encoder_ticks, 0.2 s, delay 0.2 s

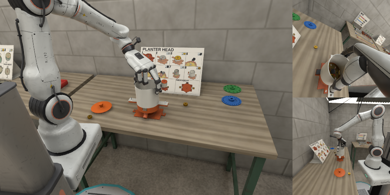R joints 25 4 119 -64 83 94, 391 -309 177, -1 -1 -100, -56 -83 1, 136, tips 21 -12 176, 34 145 178, 8 145 178, -14 57 93, -30 56 85. Torso joints 524. Base. Camera -460 -455 627, 84 15 -52, 13 -99 -7
2337,2092,3397,1324,2988,3113,136,21,-12,176,34,145,178,8,145,178,-14,57,93,-30,56,85,524,0,0,2048

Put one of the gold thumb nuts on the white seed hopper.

2347,2060,3381,1320,2992,3047,136,21,-13,176,34,145,178,9,145,178,-14,57,94,-30,56,84,524,0,0,2048
